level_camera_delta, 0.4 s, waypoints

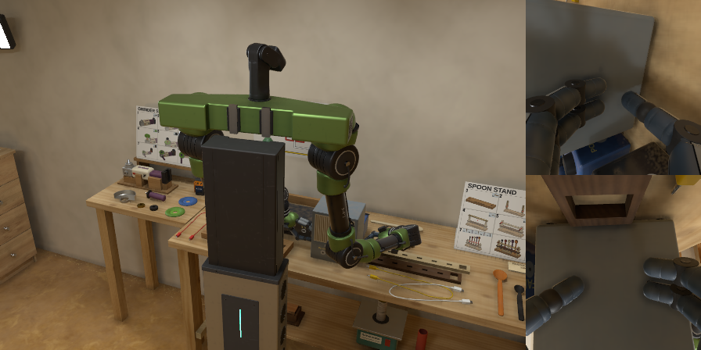R 412 1116 1702, -78 58 23, -29 0 -96, 50, tips 0 -34 131, 12 33 132, -12 33 132. L 204 1120 1791, 80 50 -34, -46 86 20, 15, tips 0 17 145, 12 -15 147, -12 -15 147. Base. Camera 2030, 0 42 91, 100 0 0

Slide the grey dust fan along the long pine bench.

R490503505500500500501t500500500i500500500m500500500 L504500498500500500501t500500500i500500500m500500500 B500500500
